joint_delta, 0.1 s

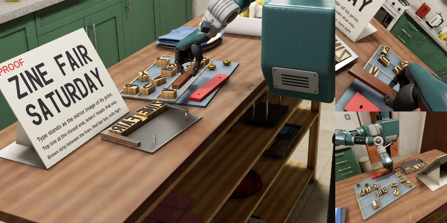R joints 104 68 -113 139 50 -67 75, 433 -163 75, 0 0 -100, 100 10 0, 6, tips 15 34 124, 15 66 125, 7 45 62, -10 43 56, -22 42 51. Torso joints 660. Base. Camera -291 1236 664, 45 -79 -41, -88 -48 -5

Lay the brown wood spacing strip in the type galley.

R485414525508496441595494t501517494i503481494m500499501r500500500l500500500
